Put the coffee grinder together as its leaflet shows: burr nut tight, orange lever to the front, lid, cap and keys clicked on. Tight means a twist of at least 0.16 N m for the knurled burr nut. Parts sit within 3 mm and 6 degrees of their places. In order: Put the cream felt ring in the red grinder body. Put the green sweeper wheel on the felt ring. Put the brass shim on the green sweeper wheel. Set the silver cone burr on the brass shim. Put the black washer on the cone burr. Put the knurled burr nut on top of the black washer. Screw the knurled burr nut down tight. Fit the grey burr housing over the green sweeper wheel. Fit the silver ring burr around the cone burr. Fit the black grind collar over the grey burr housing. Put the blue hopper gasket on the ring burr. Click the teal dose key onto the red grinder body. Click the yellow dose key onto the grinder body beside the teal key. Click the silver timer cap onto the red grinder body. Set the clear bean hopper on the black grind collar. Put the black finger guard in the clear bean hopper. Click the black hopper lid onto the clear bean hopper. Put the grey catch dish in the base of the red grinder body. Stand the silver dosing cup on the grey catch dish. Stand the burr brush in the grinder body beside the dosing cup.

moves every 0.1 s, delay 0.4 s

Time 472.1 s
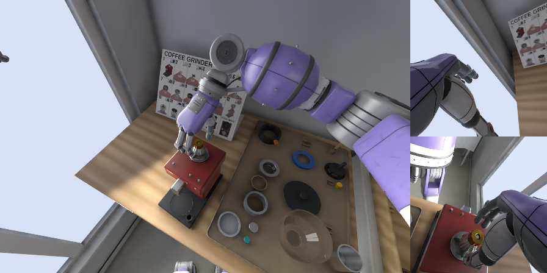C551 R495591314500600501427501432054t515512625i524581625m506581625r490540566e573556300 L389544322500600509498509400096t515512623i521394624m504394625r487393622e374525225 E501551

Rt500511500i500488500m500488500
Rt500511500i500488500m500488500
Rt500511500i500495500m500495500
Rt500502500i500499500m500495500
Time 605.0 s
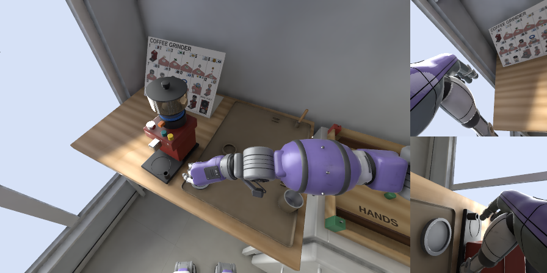C551 R495628311474575561408501460057t515498624i515596626m506543574r490540566e598569278 L389541320500599512498512401096t515512623i521394624m504394625r487393622e374525223 E501551

hold
hold
hold
R499499500
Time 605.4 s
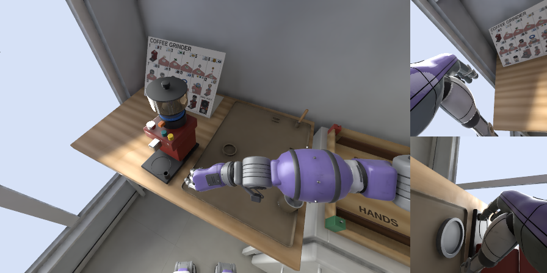C551 R495632311473574562409500460057t515498624i515596626m506543574r490540566e598571277 L389541320500599512498512401096t515512623i521394624m504394625r487393622e374525223 E501551

hold
R500499500
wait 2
R500507500
R500515501
R500521501
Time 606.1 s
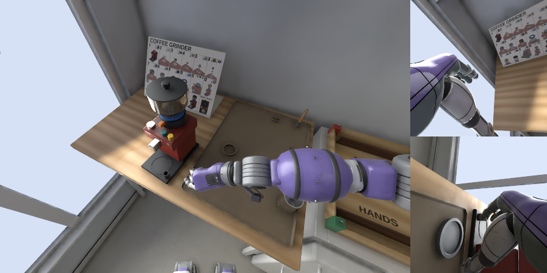C551 R495632311473574562409500460057t515498624i515596626m506543574r490540566e598571277 L389541320500599512498512401096t515512623i521394624m504394625r487393622e374525223 E501551

R501522502
R501519500
R500512500t500503500i500499500
R500506499t500509500i500493500
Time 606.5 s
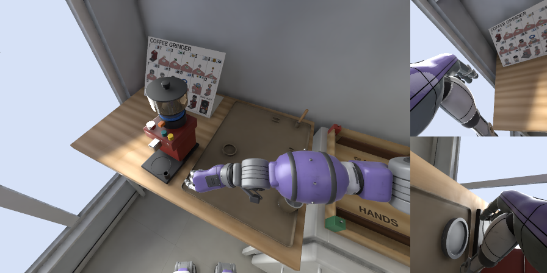C551 R495637311473574562409500460057t515498624i515596626m506543574r490540566e596573276 L389541320500599512498512401096t515512623i521394624m504394625r487393622e374525223 E501551

Rt500512500i500489500
R501500500t500510500i500490500
Rt499500500i500502500
R501500500t500505500i500497500r500500499
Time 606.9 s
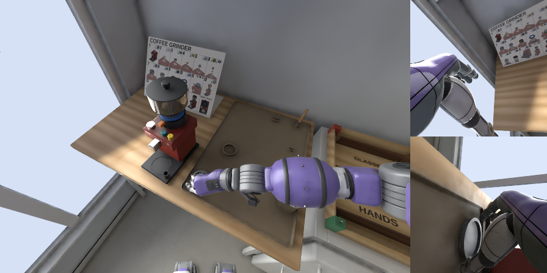C551 R495643311473574562409500460052t515501624i515594626m506543574r490540566e595575276 L389541320500599512498512401096t515512623i521394624m504394625r487393622e374525223 E501551

Rt500511500i500490500m500500497r500500497
Rt501514500i501485500
Rt501514500m500500497r500500497
Rt501515499i501485500m500500497r500500497
Rm500500497r500500497
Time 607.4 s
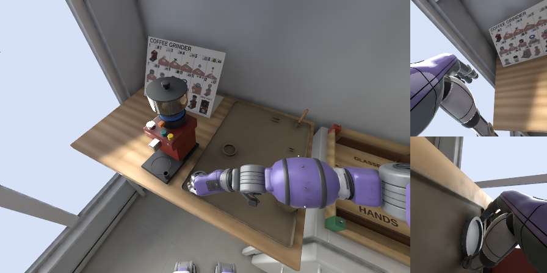C551 R496643311473574562408500460045t515506624i515590626m506543574r490540566e595575275 L389541320500599512498512401096t515512623i521394624m504394625r487393622e374525223 E501551

R500498500m500500497r500500497
R501490500m500500497r500501497
R498480500
R486471501500501500500m500500497r500501498
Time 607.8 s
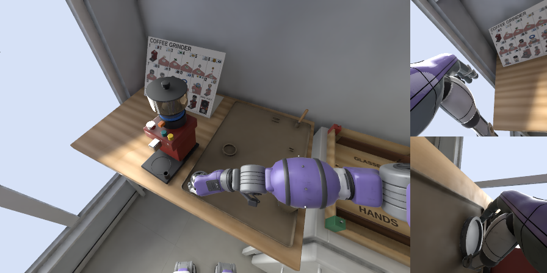C551 R496643311473574562408501460043t515507625i515588626m506543569r490540561e595575275 L389541320500599512498512401096t515512623i521394624m504394625r487393622e374525223 E501551

R472466501500502500500
R457474503500502500500m500501498r500501498
R446484504500503500500
R443491505
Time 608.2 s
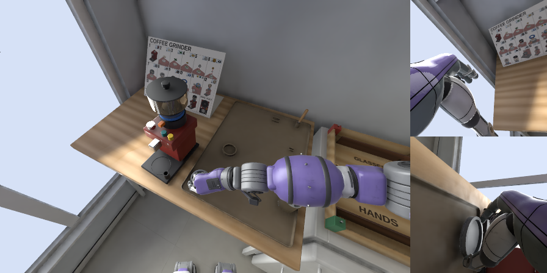C551 R495637311473574562408501460043t515508624i515588626m506543566r490541558e595573277 L389541320500599512498512401096t515512623i521394624m504394625r487393622e374525223 E501551

R442493506500502500500
R442495509500503501500
R446500513500503501500
R470513522500502500500
